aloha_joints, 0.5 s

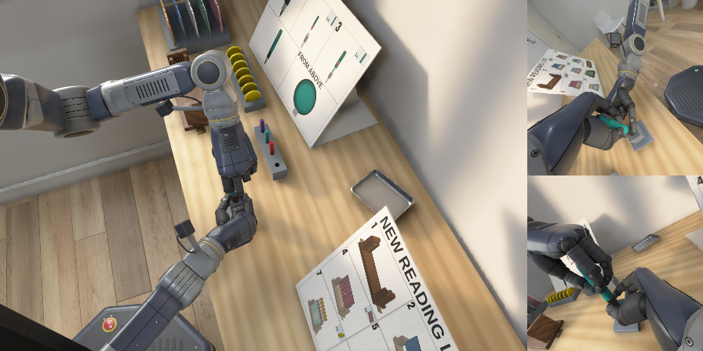R joints -31 16 -28 58 31 2 55, 404 269 848, -7 94 -34, 100 7 0, 3, tips 16 35 124, 16 60 126, 6 45 63, -10 43 56, -22 42 51. L joints 76 38 -70 90 73 -94 -75, 404 273 902, -1 0 -100, -20 98 0, 7, tips 17 -37 123, 23 -57 124, 5 -61 125, -10 -40 60, -21 -40 54. Torso joints 650. Base. Camera 484 -205 1666, -1 54 -84, 100 -7 -6
[1.327, 0.664, -1.223, 1.579, 1.272, -1.647, -1.301, 0.07, 0.017, -0.037, 0.123, 0.023, -0.057, 0.124, 0.005, -0.061, 0.125, -0.010, -0.040, 0.060, -0.021, -0.040, 0.054, -0.547, 0.285, -0.490, 1.011, 0.539, 0.028, 0.959, 0.03, 0.016, 0.035, 0.124, 0.016, 0.060, 0.126, 0.006, 0.045, 0.063, -0.010, 0.043, 0.056, -0.022, 0.042, 0.051, 0.650, 0.000, 0.000, 0.000]

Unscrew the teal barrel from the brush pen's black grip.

[1.753, 0.203, -1.372, 1.935, 0.661, -1.487, -0.720, 0.00, 0.015, -0.053, 0.116, 0.022, -0.052, 0.122, 0.006, -0.047, 0.119, -0.010, -0.042, 0.056, -0.021, -0.041, 0.051, -0.545, 0.285, -0.493, 1.011, 0.539, 0.029, 0.960, 0.00, 0.020, 0.064, 0.111, 0.022, 0.029, 0.111, 0.006, 0.045, 0.063, -0.010, 0.043, 0.055, -0.021, 0.041, 0.051, 0.650, 0.000, 0.000, 0.000]
